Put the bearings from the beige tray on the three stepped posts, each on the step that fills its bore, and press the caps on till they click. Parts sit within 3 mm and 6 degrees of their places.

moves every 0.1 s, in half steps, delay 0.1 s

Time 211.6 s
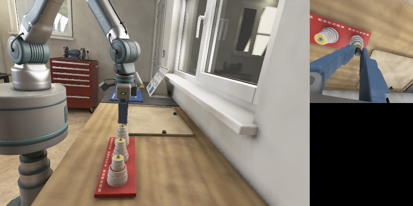C516 R473565401499599512488488599018e415433424

hold
hold
R498496499504500500500
R500496500515500501500
R499494502524500501500
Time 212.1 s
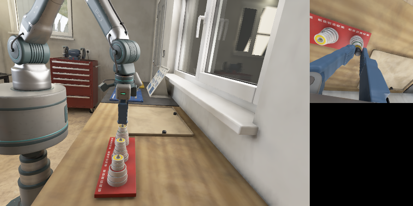C516 R473565401498599514488486598018e415434423

R499494502526500502500
R497498501520500501500
R497504501
R497508501502500501500
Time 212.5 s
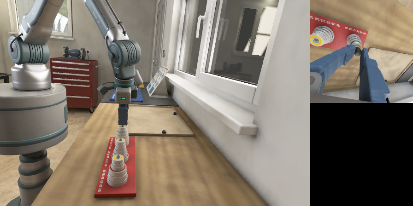C516 R473565401497596529489470595018e417438418

R496508503
R497510501
R498510499
R498510499
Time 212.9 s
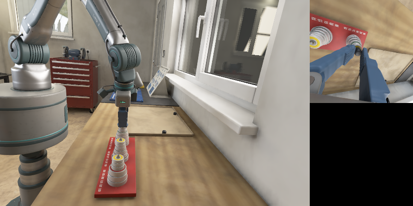C516 R473567401496595530489470595018e418439417

R498514499
R498496499
hold
hold
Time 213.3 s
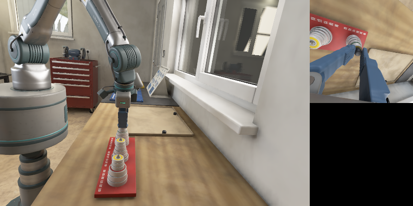C516 R473567401496595530489470595018e418439417

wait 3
R498496499500500500515
R496496498500500500509
hold
hold
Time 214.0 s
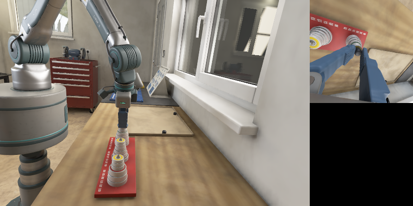C516 R473567401496595530489470595020e418439417

hold
hold
R498490499
R498476499
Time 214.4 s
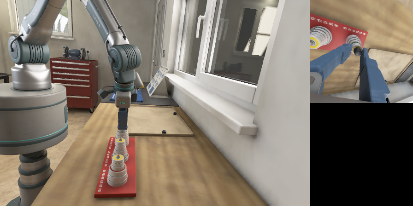C516 R473567401496595530489470595027e418439417

R505464503498504499500
R519462516498512499500
R534468526496522498500
R539482529496530500500
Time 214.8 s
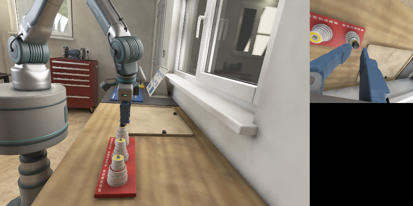C516 R477560404499596528497472596027e416435421

R537492528496534500500
R538496526496536500500
R538498526493538501500
R535500527493538501500
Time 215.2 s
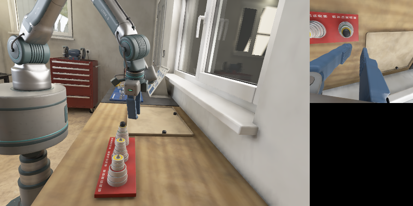C516 R486559410505597524524476594027e418435426

R535502527496536500500
R535504527496536500500
R536508525495536502500
R535508527495536502500
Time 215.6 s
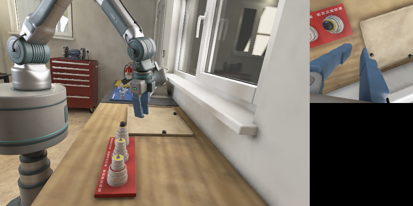C516 R495561415510598517549480585027e421436430

R534510526496536503500
R534512526496536503500
R535514525496536503500
R532516525495536504500
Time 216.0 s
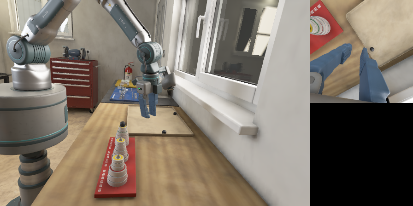C516 R503564421511599512571484569027e426439435

R532516525495536504500
R532516525496536503500
R533514524496536503500
R532514525495538504500
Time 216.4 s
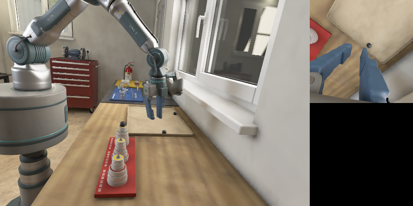C516 R510568426510599506587489548027e431445439

R530518525497538505500
R529522526498536504500
R528528524498532504500
R528538524499524502500
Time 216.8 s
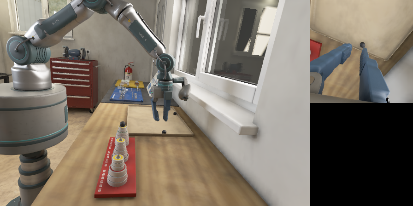C516 R517574431507600502597493523027e438452443

R522542518499514502500
R511534510500506500500
R502518505
R497504501
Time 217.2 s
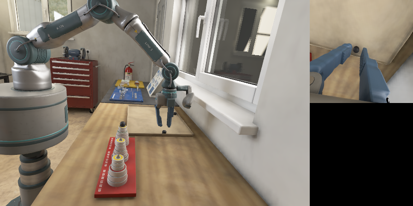C516 R521581434506600501599494516027e442459444

hold
hold
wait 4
R497506501
R497518501
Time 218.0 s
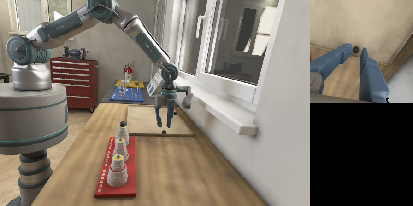C516 R521582434506600501599494516027e442459444

R497526501
R498528499
R498522499
R496512500
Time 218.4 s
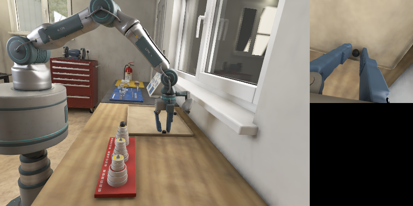C516 R521588434506600501599494516027e444463444

R497502501
hold
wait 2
R497496501500500500473
hold
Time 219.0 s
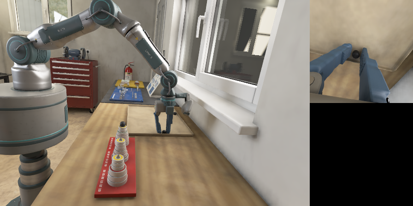C516 R521589434506600501599494516027e445463444

hold
hold
hold
hold
R497490501
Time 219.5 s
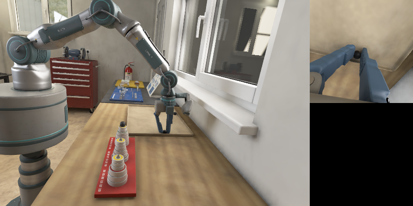C516 R521589434506600501599494516018e445463444

R497474501
R493452496500496500500
R486430488500490500500
R479426476500482500500
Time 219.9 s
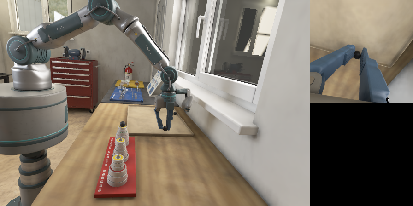C516 R520580433506600501598494520018e441457443

R472440467500470500500
R467460463501464498500
R463470458501462498500
R462472456500462500500
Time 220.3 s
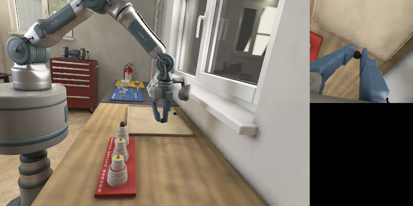C516 R513571425507600503590492543018e435449439

R462472456500462500500
R462474456500464500500
R461474458501464498500
R461474458501462498500
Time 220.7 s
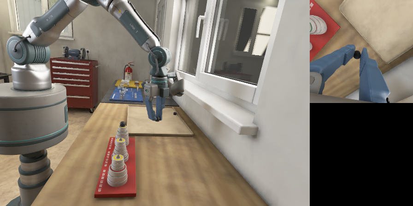C516 R506565415507600506574491566018e429443433

R462476456500462500500
R462478456500462500500
R460482455500462500500
R458486454500462500500
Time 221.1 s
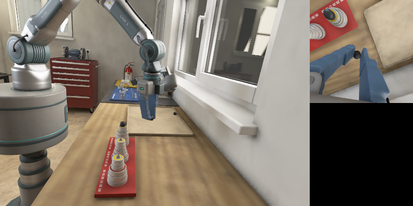C516 R498561405505600508552491585018e424440428

R458488454500462500500
R458492454502464501500
R458496451502464501500
R459498452500462500500
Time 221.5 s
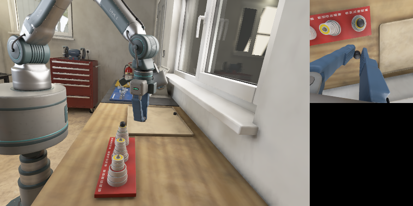C516 R489560395503599510526490596018e420438423

R458496454500462500500
R457496453500462500500
R455498448500464500500
R455504448500470500500
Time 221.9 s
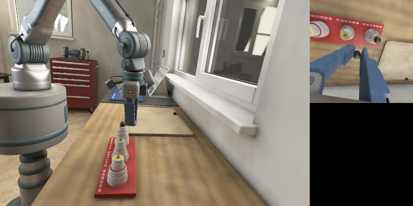C516 R480560384500599511498489599018e416438417

R456518450500480500500
R466526462500490500500
R481526481
R494516495
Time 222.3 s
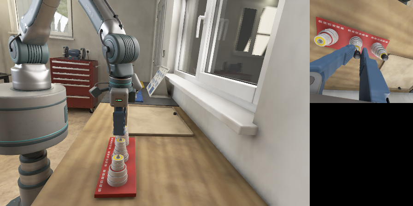C516 R474565376499599512488488599018e415440412

hold
hold
hold
R496498503504500500500
R496498503513500502500
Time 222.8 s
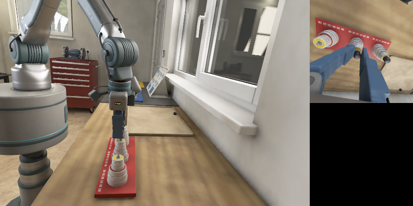C516 R474566376499599512488488599018e416441411

R497500501514500503500
R497504501
R496508503
R496510503
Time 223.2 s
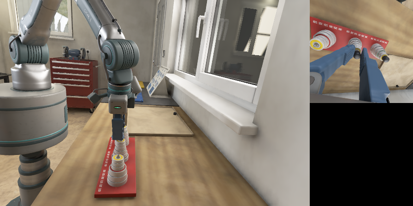C516 R473567376497598519489481597018e417444409

R497510501
R497508501
R497510501
R497514501
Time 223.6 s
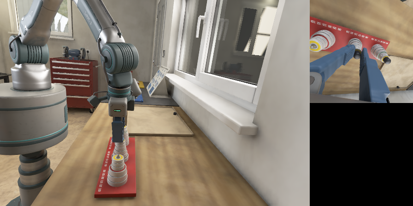C516 R473569376498598518488481598018e417444408

R497496501
hold
hold
hold
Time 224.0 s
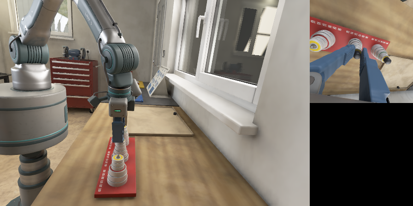C516 R474569376497598518489481598018e417444408

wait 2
R497498501501500498514
R497498501501500498509
hold
R496496498
